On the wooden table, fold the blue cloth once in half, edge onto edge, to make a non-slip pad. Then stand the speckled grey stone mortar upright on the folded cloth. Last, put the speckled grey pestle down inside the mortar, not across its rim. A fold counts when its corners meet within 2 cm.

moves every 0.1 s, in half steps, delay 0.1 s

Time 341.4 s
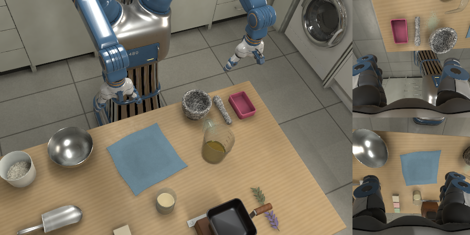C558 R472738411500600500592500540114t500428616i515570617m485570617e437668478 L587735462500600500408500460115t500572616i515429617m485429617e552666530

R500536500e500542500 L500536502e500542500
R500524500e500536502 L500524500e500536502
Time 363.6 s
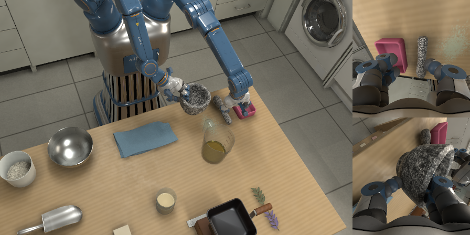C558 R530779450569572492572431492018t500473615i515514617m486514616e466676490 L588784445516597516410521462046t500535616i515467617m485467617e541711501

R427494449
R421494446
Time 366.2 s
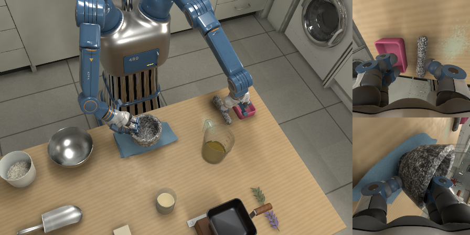C558 R483791416572569492568427492018t500473615i515514617m485513616e446693468 L588784445516597516410521462046t500535616i515467617m485467617e541712501

hold
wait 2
R500500502500500500500t500513494i501491495m498492495 L489504504494500499500
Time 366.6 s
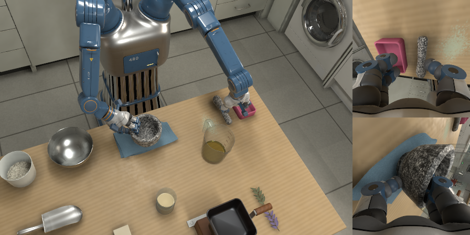C558 R483791416572569492568427492018t500473615i515514617m485513616e446693468 L588784445516597516410521462046t500535616i515467617m485467617e541711501

Rt500502499i500498499m500498499 L479512504491500496500t500498500i500503500m500503500
Rt500499500i500501500m500501500 L475524505491500496500i500502500m500502500
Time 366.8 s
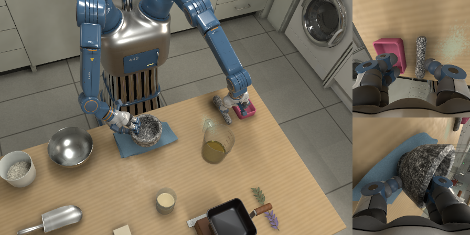C558 R483792416571570493569428492018t500473615i515514617m486514616e446693469 L587785445517598514410521461046t500535616i515467617m485467617e540709501

R498498502t500499500i500501500m500501500 L478536506491502496500t500491498i500507498m500507498
Rt500498500i500502500m499502500 L487542504t500499500i500501500m500501500
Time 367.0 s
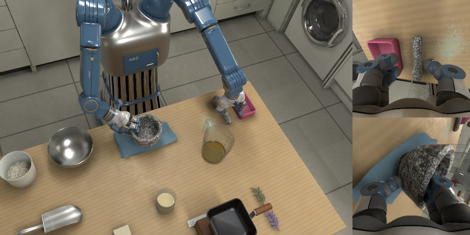C558 R483791416572569492569428492021t500471615i515516617m486515617e446693469 L584788446518598510410521461043t500534616i515468617m485468617e537706501

Rt500498500i500502500m499502500 L496542501498500500500t500493498i500506498m500506498
Rt500492500i500511499m499511499 L500544502t500502501i500499501m500499501
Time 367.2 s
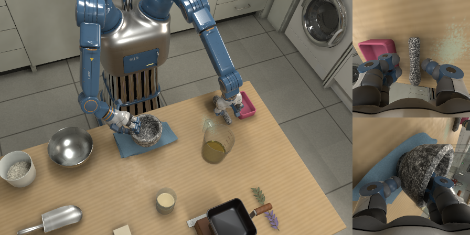C558 R483791416572569492569428492024t500470615i515517618m486516617e446693469 L583793446519598509410521461037t500530615i515471617m485471617e536705501

Rt500486500i501518499m499519499 L502542502
Rt500489500i501518499m499521499 L502536502
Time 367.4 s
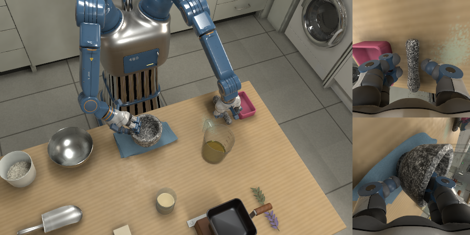C558 R483791416572569492568428492030t500467615i515520617m485520617e446693468 L583798446519598509410521461035t500530615i515471617m485472617e536708500

Rt500495500i500512500m499513500 L500528500
Rt500501501m500506501 L500516500
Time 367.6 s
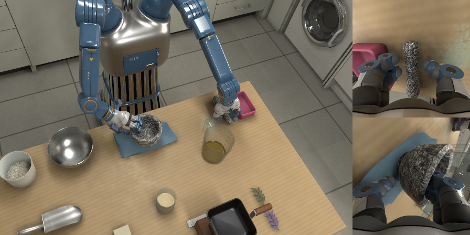C558 R483791416572569492568427492051t500459615i515532617m485533616e446693468 L583802446519598509410521461039t500532616i515470617m485470617e537712499

Rt500504501i500502501
Rt500505501
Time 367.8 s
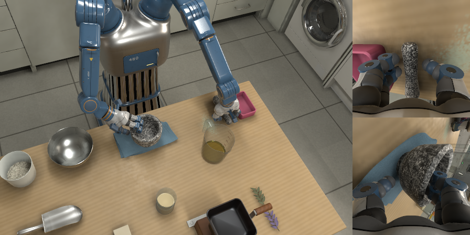C558 R483791416572569492568427492052t500460616i515534617m485535617e446693468 L583803446519598508410521461039t500531616i515470617m485470617e537712499

Lt500498501i500503500m500503500
Rt500502500 Lt500496501i500505500m500505500
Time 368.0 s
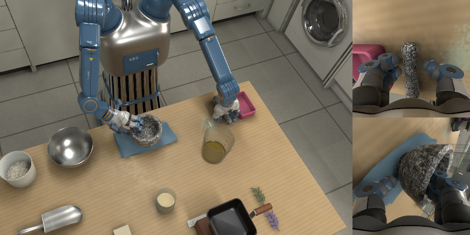C558 R483791416572569492568427492050t500462616i515534617m485535617e446693468 L583803446519598508410520461039t500531615i515470618m485470617e537712499

Lt500496500i500505500m500505500
Lt500495500i500505500m500505500
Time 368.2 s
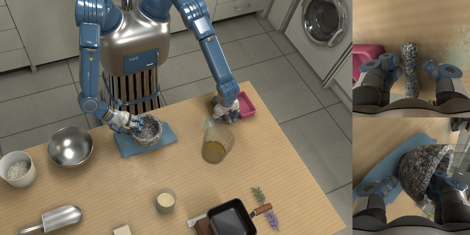C558 R483791416572569492568427492048t500464616i515534618m485535617e446693468 L583803446519598508410520461034t500529616i515472618m485472618e537712499

Lt500495500i500506500m500506500
Lt500495500i500506500m500506500
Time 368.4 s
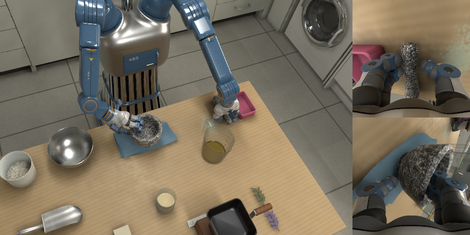C558 R483791416572569492568427492048t500464616i515534618m485535617e446693468 L583803446519598508410520461029t500527616i515475618m485475618e537712499

Lt500495500i500506500m500506500
Lt500498500i500506500m500501500
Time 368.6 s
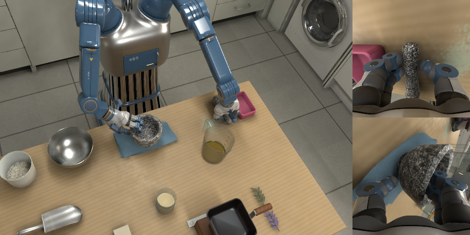C558 R483791416572569492568427492048t500464616i515534618m485535617e446693468 L583803446519598508410521461024t500524616i515478618m485477618e537712499

Lt500493497i500506497m500506497
Lt500485491i500512493m500513493
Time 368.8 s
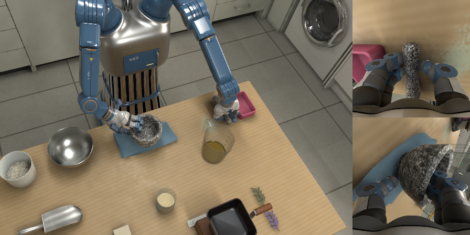C558 R483791416572569492568427492048t500464616i515534618m485535617e446693468 L583803446519598508410521461023t500524616i515479619m485478618e537712499

R498498502t500499500i500501500m500501500 L500498502t500479486i500517489m500518489
R491490502500500498500 L500490502m500517490
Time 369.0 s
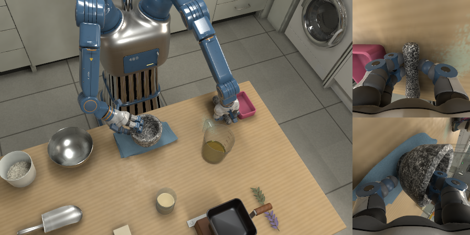C558 R483791416572569492568427492048t500464616i515534618m485535617e446693468 L583803446519598508410521461021t500523615i515479618m485479617e537713499

R481478502 L500478500i500517490
R473460503 L500462500t500481488
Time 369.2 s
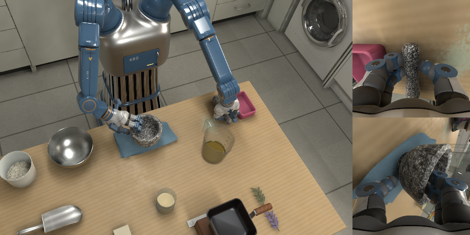C558 R481790416573568493568427492049t500463616i515535618m485535617e445693469 L583802446519598508410521461020t500522615i515480617m485479617e537712499

R468442506 L500450502
R459428512 L500446502
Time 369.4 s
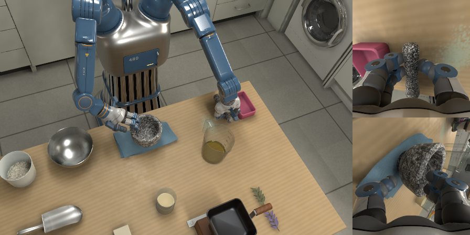C558 R478785416573568492568427492050t500463616i515535618m485536617e443690470 L583798446519598508410521461020t500522615i515480617m485479617e537710500

R447422518 L500450502
R431438531 L498462502
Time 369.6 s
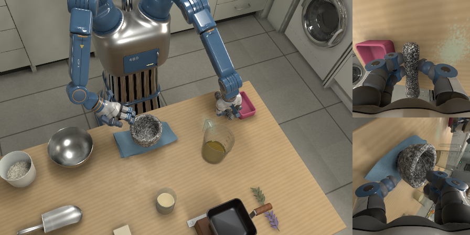C558 R473777418573568492568427492050t500463616i515535618m485536617e441684473 L583792446519598508410521461020t500522615i515480617m485479617e536706501

R416460542 L498474502
R409472547
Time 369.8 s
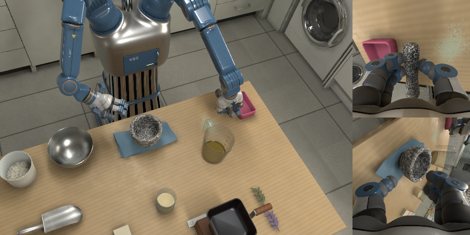C558 R465771422573568492568427492050t500463616i515535618m485536617e436678477 L583789446519598508410521461020t500522615i515480617m485479617e536704502

R407476547 L498494500
R407478549
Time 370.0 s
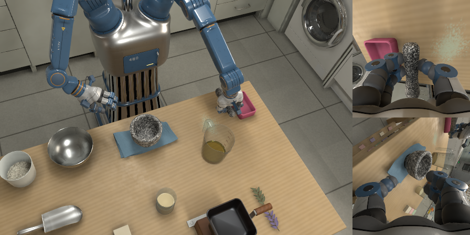C558 R452767428573568492568427492050t500463616i515535618m485536617e428672482 L583788446519598508410521461020t500522615i515480617m485479617e536703502

R406478551
R407478549
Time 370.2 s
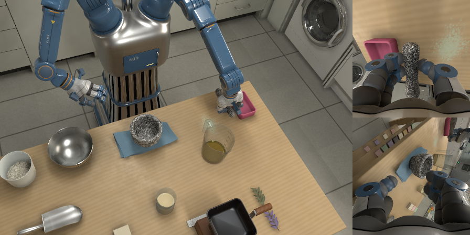C558 R445765433573568492568427492050t500463616i515535618m485536617e425671484 L583788446519598508410521461020t500522615i515480617m485479617e536703502

R409478547
R416478544
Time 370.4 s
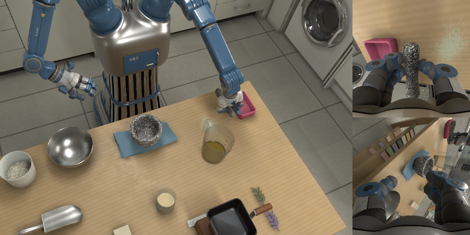C558 R435763438573568492568427492050t500463616i515535618m485536617e420669488 L583788446519598508410521461020t500522615i515480617m485479617e536703502

R425482540
R445488530
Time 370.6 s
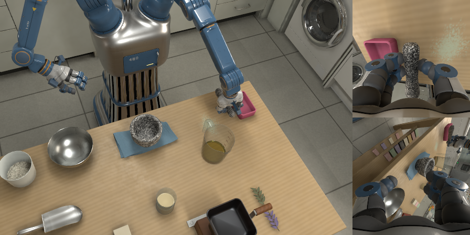C558 R426761443573568492568427492050t500463616i515535618m485536617e415667491 L583788446519598508410521461020t500522615i515480617m485479617e536703502

R466492518
R484494507
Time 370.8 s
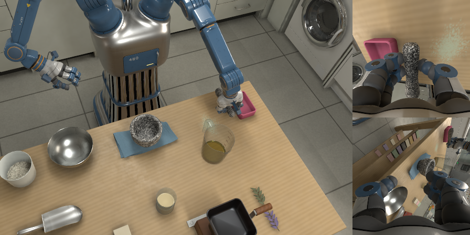C558 R420759446573568492568427492050t500463616i515535618m485536617e412666493 L583788446519598508410521461020t500522615i515480617m485479617e536703502

R495498503
hold
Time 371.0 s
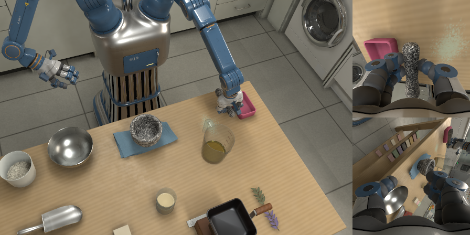C558 R419759446573568493568427492050t500463616i515535618m485536617e412666493 L583788446519598508410521461020t500522615i515480617m485479617e536703502

hold
L492484498498500500500
L483470495492500498500
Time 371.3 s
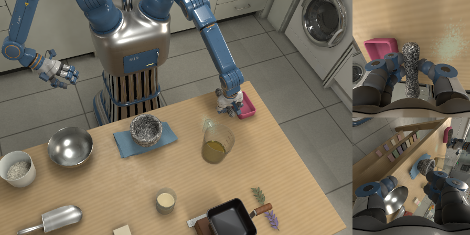C558 R419759446573568493568427492050t500463616i515535618m485536617e412666493 L583788446519598508410521461020t500522615i515480617m485479617e536703502

L464456485487500495500
L446450475481502492500
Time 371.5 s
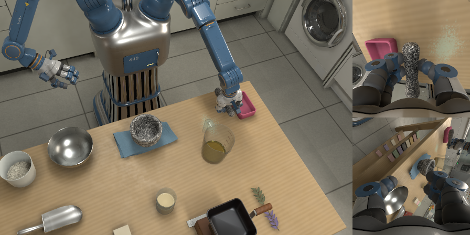C558 R419759446573568493568427492050t500463616i515535618m485536617e412666493 L582785445520598505411520460020t500522615i515480617m485479617e534699503

L431450468479502492500
L420454464477500491500
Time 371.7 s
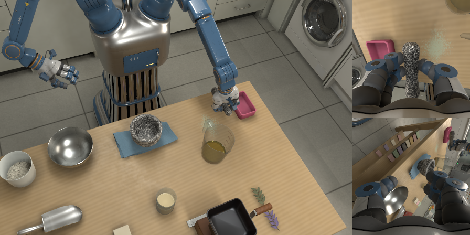C558 R419759446573568493568427492050t500463616i515535618m485536617e412666493 L574779442523597496411519459020t500522615i516480617m485479617e526690505

L414458460475500491500
L412460458477502491500
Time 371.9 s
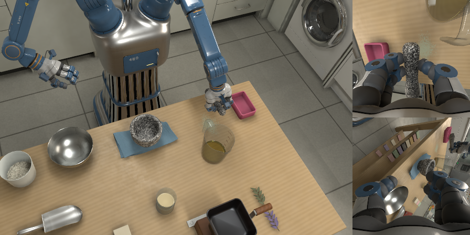C558 R419759446573568493568427492050t500463616i515535618m485536617e412666493 L564774437526596487411518457020t500522615i516480617m485479617e518685507

L414460459477502493500
L414462460475502493500
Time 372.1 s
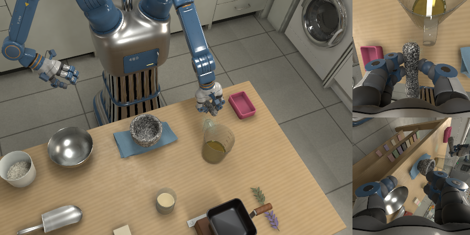C558 R419759446573568493568427492050t500463616i515535618m485536617e412666493 L557771434529594480412518457020t500522615i515480617m485479617e514684508

L414464460475500491500
L412464460477500491500
